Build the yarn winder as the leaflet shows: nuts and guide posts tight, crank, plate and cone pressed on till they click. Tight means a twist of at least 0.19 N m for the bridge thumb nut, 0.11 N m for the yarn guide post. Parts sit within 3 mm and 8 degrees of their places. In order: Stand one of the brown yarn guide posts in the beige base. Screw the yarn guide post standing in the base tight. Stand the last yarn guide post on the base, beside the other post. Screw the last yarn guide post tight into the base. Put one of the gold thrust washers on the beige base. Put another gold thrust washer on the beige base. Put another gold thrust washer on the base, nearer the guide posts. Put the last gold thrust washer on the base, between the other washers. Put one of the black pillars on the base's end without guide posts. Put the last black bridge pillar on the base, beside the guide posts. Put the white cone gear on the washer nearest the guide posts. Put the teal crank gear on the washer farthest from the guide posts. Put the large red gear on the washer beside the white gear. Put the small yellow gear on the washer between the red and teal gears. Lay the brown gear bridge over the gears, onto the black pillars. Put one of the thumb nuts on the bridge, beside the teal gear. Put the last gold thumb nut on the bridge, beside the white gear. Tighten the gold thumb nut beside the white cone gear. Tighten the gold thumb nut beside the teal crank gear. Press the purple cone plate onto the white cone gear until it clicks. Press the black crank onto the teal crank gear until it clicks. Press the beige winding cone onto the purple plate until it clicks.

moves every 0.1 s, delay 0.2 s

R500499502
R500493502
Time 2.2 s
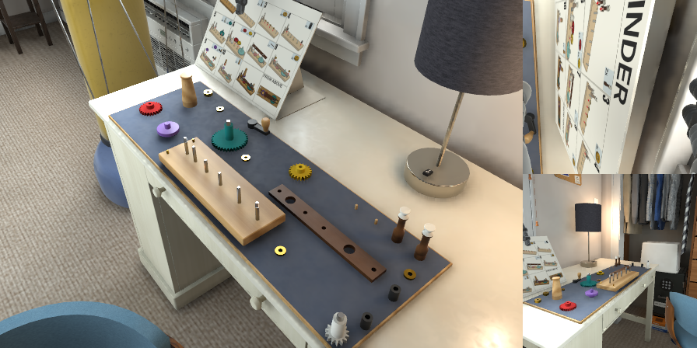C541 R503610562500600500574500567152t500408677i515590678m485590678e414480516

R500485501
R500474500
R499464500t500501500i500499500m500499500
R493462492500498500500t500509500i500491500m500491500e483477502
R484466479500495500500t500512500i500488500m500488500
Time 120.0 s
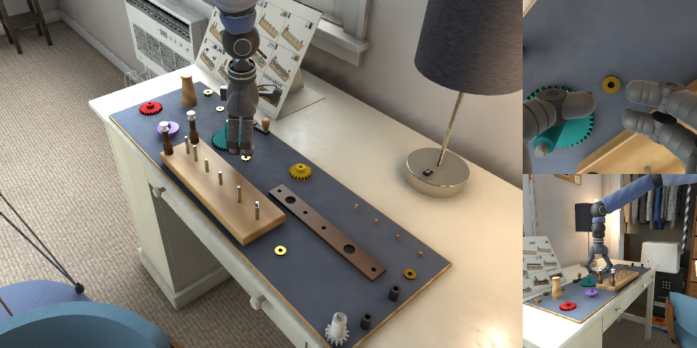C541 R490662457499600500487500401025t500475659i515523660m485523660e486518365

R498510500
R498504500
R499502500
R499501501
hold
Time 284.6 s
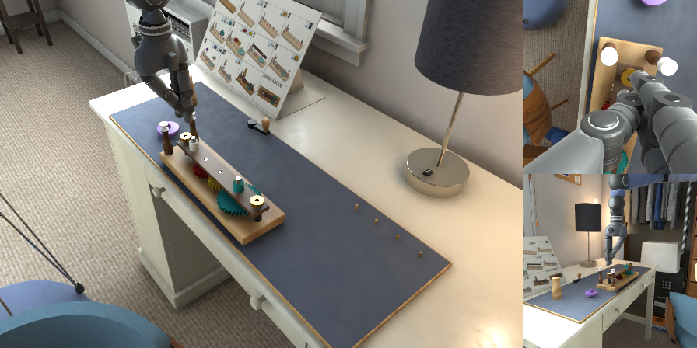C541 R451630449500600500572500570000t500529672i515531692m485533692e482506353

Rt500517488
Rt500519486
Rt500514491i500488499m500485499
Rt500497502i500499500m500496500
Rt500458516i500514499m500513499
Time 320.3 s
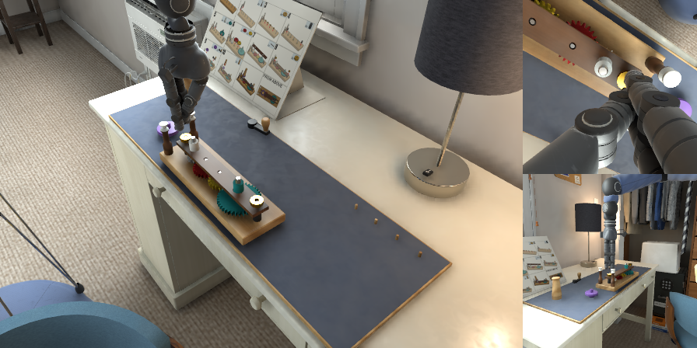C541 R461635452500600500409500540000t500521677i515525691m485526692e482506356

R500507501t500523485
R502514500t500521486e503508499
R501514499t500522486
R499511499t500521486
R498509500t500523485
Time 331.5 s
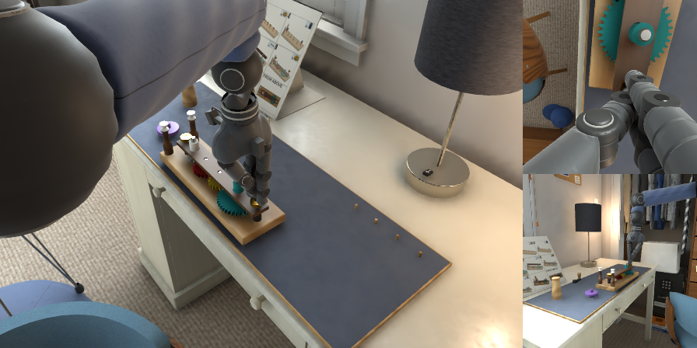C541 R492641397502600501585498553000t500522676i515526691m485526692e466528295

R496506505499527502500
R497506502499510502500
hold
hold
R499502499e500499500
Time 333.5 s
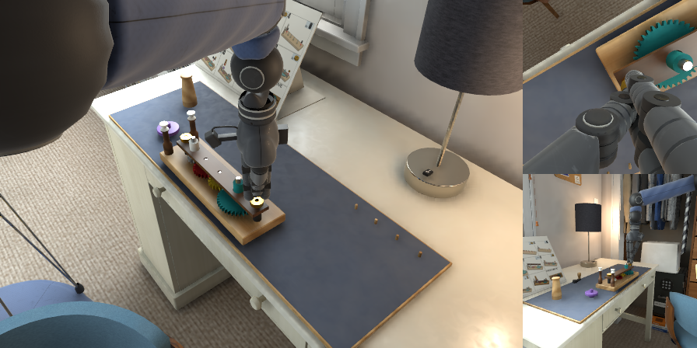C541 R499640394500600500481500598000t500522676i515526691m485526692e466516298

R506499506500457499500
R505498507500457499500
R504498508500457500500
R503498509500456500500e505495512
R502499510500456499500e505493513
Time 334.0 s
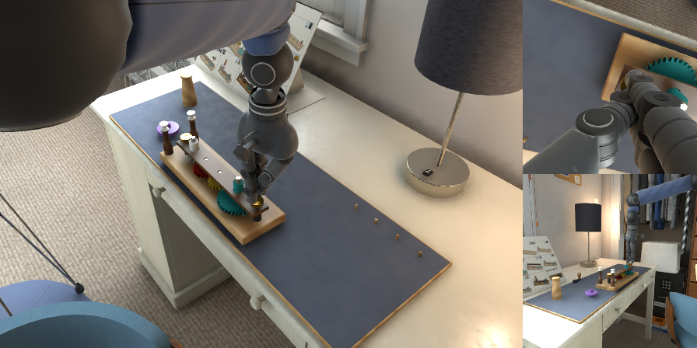C541 R503640397500600501412500547000t500522676i515526691m485526692e468515303

R500498510500457499500e504494511
R498498510500457500500e504495510
R497498509500457500500e503495508
R496498509500456500500e503494509
R494499509500456500500e503495508
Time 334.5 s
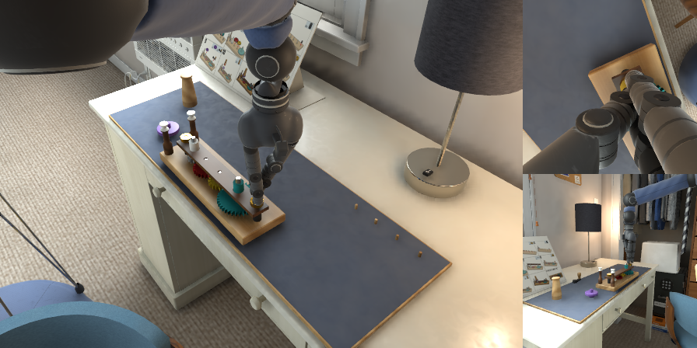C541 R504640402500600500403500476000t500522676i515526691m485526692e470511308

R492499508500457500500e503507502
R491498507501457500500e502512499
R491499505501457500500e500504498
R490498504500457499500e500497502
R489498503500456499500e500496503
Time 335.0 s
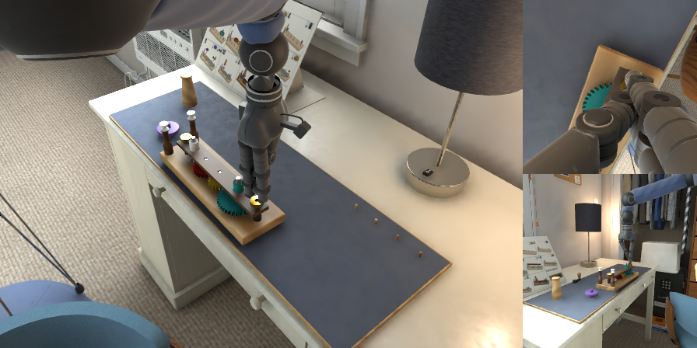C541 R501640406499600500451500413000t500522676i515526691m485526692e471511311

R489498502500456500500e499496500
R489499500500456501500e499503496
R489500498500457500500e498504493
R490499496500457500500e498500495
R490498494500457500500e497502493
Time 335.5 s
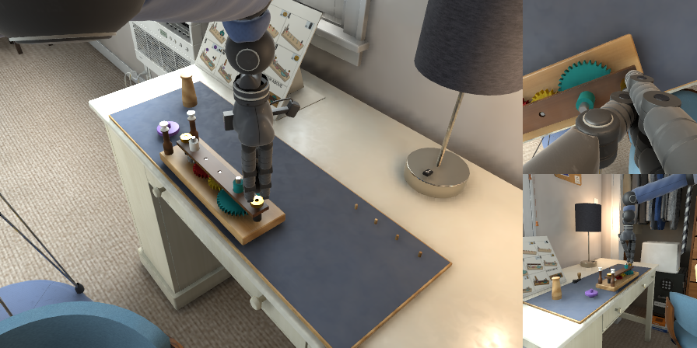C541 R496640406500600500530500405000t500522676i515526691m485526692e471509311

R491499494500457500500e497513488
R493501493500457500500
R495501494500469500500
R497499498500487500500
hold
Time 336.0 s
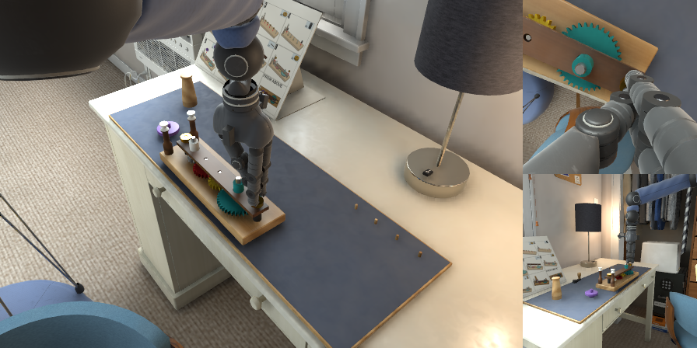C541 R492641403500600500589500454000t500522676i515526691m485526692e470511307

hold
R499502501
R498506502500503500500
R500506505500518500500
R503507508500535500500
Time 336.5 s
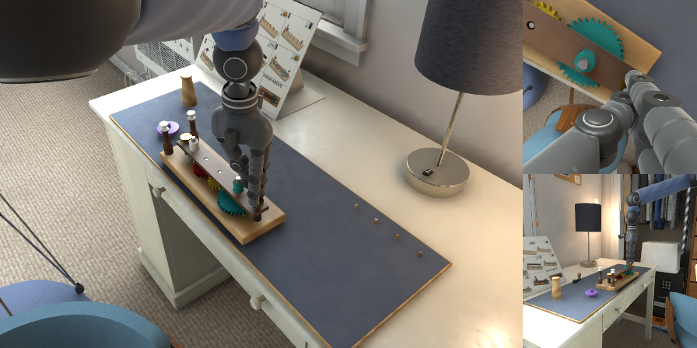C541 R492641403500600500591500459000t500522676i515526691m485526692e469512306

R505507509500543501500t500521486e506509508
R507506508501545501500e504509504
R508506506502545501500e502511500
R508506504502545501500e501513497
R509506502502545500500e500512494
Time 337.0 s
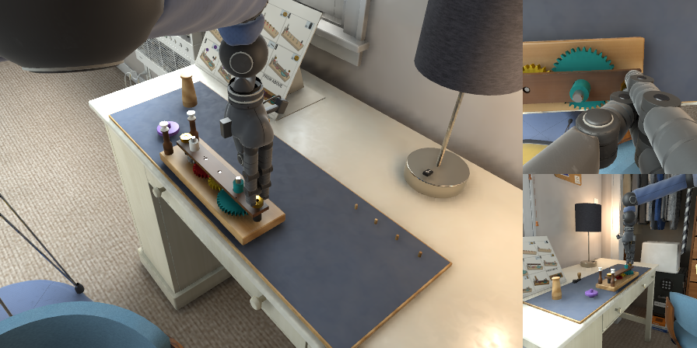C541 R496642407500600498538498408000t500523676i515526691m485528692e472514311

R509506501503545500500e499513493
R509506499503545500500e498513490
R509506497502545499500e498514490
R508506496502545499500t500521486e497514488
R508506495502546499500t500520487e496512486
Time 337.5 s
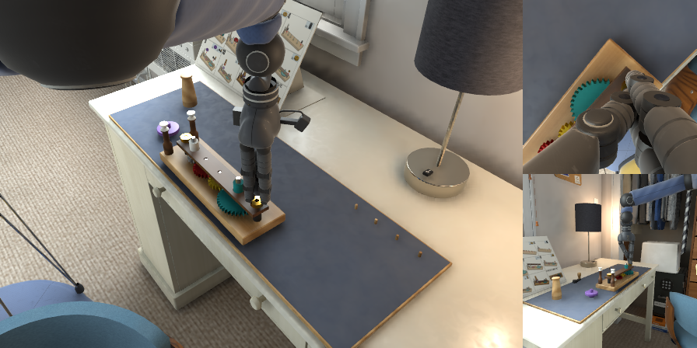C541 R500642406499600498466498406000t500523676i515526691m485528692e473516312

R507506493502546498500t500521486
R505506492502545497500t500520487
R503506491501545497500
R502506490501546498500e494511485
R501506490501546498500e494510486
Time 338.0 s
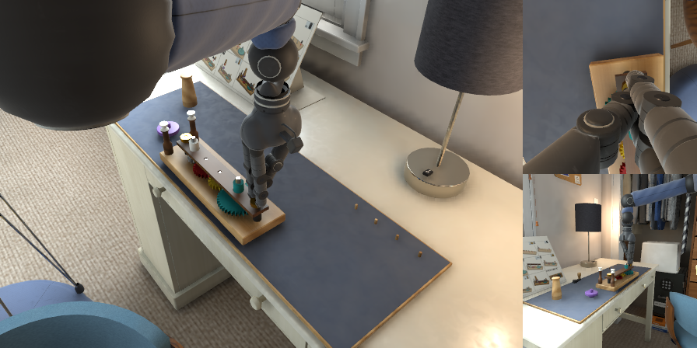C541 R504642403498600499408498462000t500523676i515526692m485528692e472520308

R498506489500546497500e494510486
R496506490500545497500e493510484
R495506490499546497500e494509487
R493507491499546498500e495506490
R492507492499545498500e495497492
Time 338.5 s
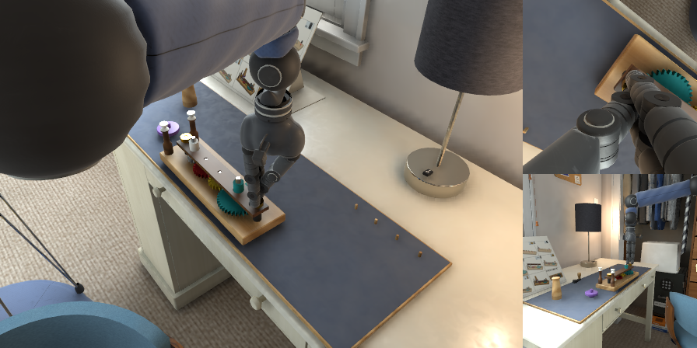C541 R504642397498600501410498543000t500523676i515526692m485528692e469524301

R490507493498546498500e496497493
R489507494498546499500e497504494
R489507496498546499500e499509497
R488506498498546499500e500507500
R488506500497545500500
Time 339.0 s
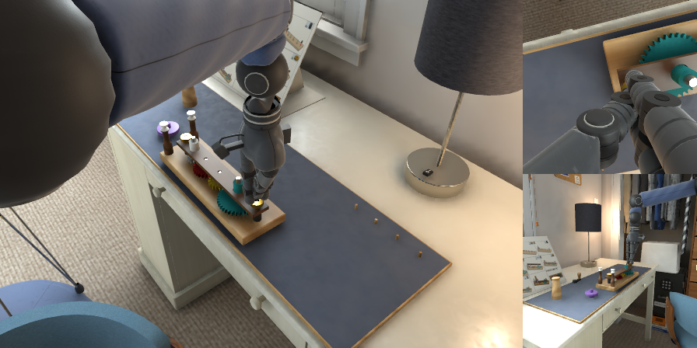C541 R500642394500600502471498596000t500523676i515526691m485527692e466523296

R488506502497546501500
R488507504498546501500
R489507505498545501500e504505505
R490507506498545501500e506503509
R491507507498546502500e507504511
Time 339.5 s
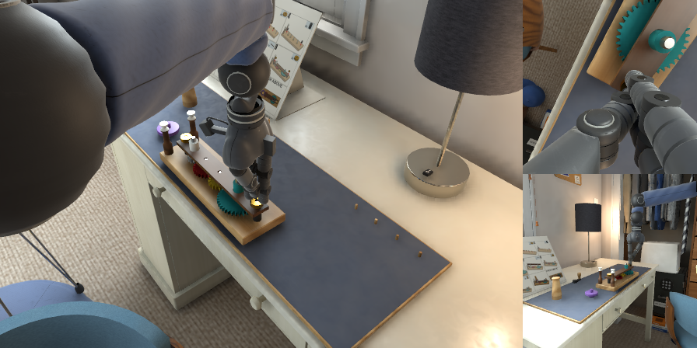C541 R494642395501600502558498581000t500523676i515526691m485527692e465526294

R492506508498546502500e507505511
R494506508499542502500e506506511
R496506505499526502500
R497506501499510503500
hold
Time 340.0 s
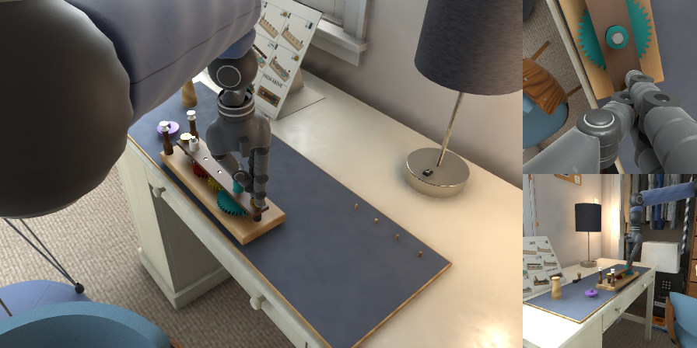C541 R491642399502600500597498525000t500523676i515526691m485527692e467527297

R497506499500501502500
hold
hold
R499502499e501499503
R501498499499499503500e501491503
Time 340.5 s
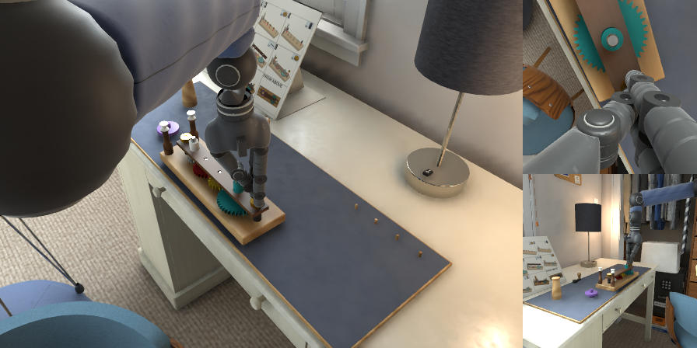C541 R491642399502600500598498521000t500523676i515526691m485528692e467527298

R501496498499491502500e500486503
R501494496500481501500e497491497
R501494494500469501500e496496493
R502497492500461501500e496499493
R504499493500458500500e497499496
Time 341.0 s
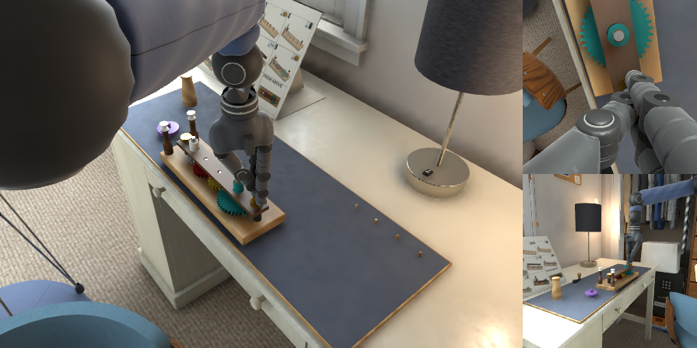C541 R492640398501600500592500540000t500523676i515526691m485527692e467522298

R506499494499457500500e498497496
R507498496499457500500e500498500
R507498497500457500500e499499498
R508499497500457500500e500498501
R508499498500457499500e500497501
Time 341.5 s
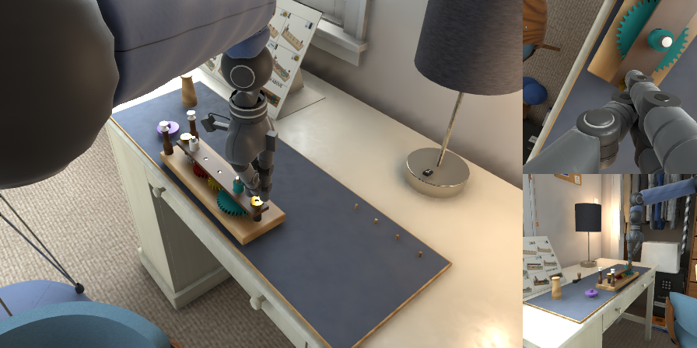C541 R496640395500600500536500593000t500523676i515526691m485527692e466521297

R508498502500457499500e502497504
R508498503500457500500e503497506
R508499504500457500500e503496506
R507499505500457499500e503496507
R506498507500457499500e504497508
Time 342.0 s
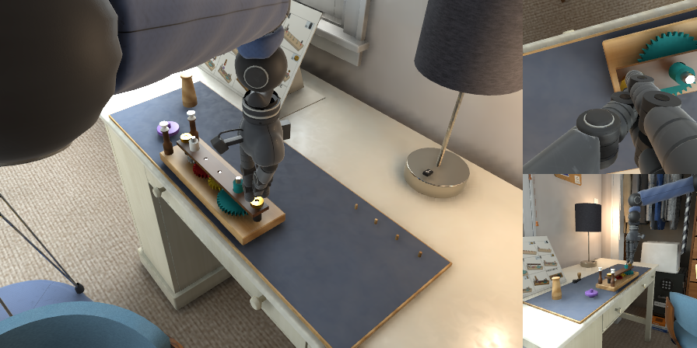C541 R501640395500600500450500587000t500523676i515526691m485527692e467518299

R505498508500457500500e505497510
R503499509500457500500e505501508
R502499509500457499500
R501499509500457499500
R499499510500457500500
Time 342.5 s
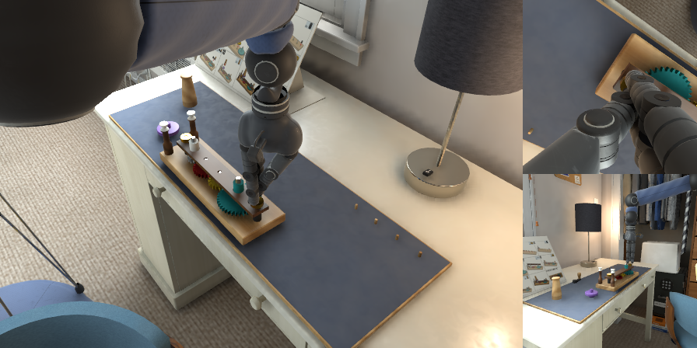C541 R504640398500600500405500532000t500523676i515526691m485527692e469516303

R497498510500457500500e504495511
R496498510500457500500e503493509
R495498509501457500500e502494507
R493498508501457500500e502496507
R492498507500457499500e502495507
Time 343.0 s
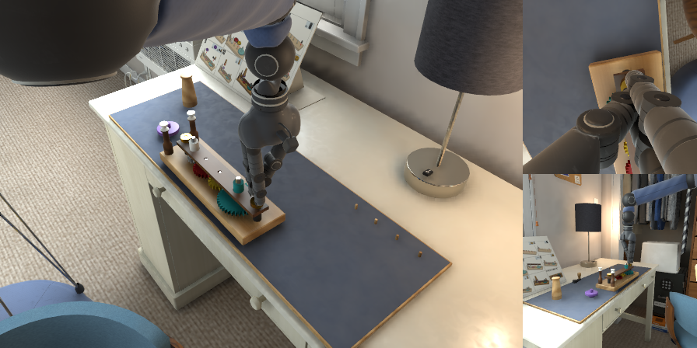C541 R503640403499600500415500447000t500523676i515526691m485527692e471512309

R491499507500457499500e501494505
R490498506500457500500e501495504
R490498504500457500500e500499500
R490498501500457500500e499502496
R489499500500457500500
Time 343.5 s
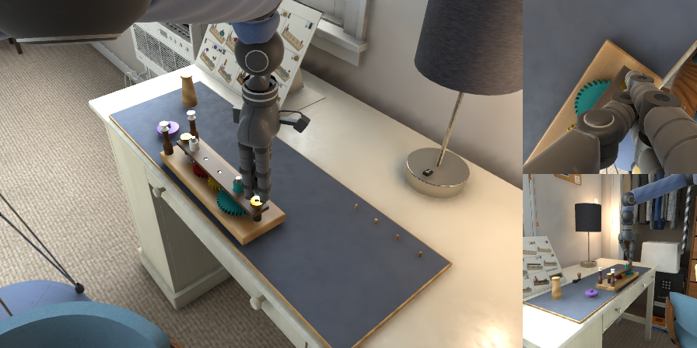C541 R500640406500600500472500404000t500523676i515526691m485527692e472509312

R489498499500457500500
R490499498500458500500e499511493
R490499496500458500500e498512490
R491500494500457501500
R492499494500457500500
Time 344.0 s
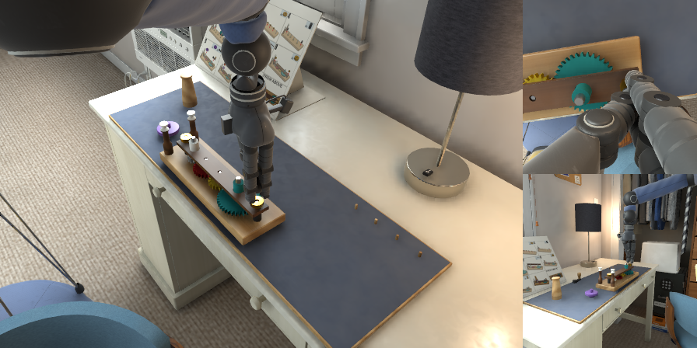C541 R495640406500600500550500413000t500523676i515526691m485527692e471510310

R493500494500460500500
R496500496500475500500
R498499499500491500500
hold
hold
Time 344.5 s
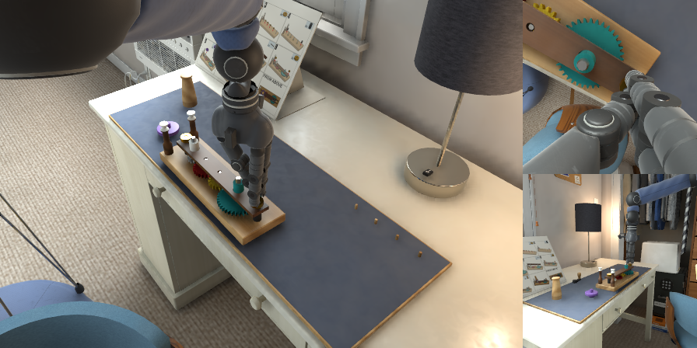C541 R492641403500600500591500459000t500523676i515526691m485527692e469511306

R498502501
R497505502500503500500e502502504
R499505505500519500500e503504505
R502506508500536500500e505508507
R505506508500543501500e505510505
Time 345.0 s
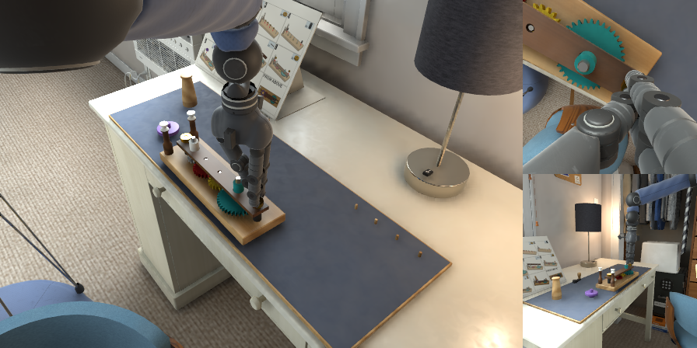C541 R492642404500600500586499449000t500523676i515526691m485528692e470511308

R507506507501545501500e504511503
R508506506502545501500e503514501
R508506504502545501500e502514499
R509506502502545500500t500520486e501514497
R509506501502545500500t500520487e500513495
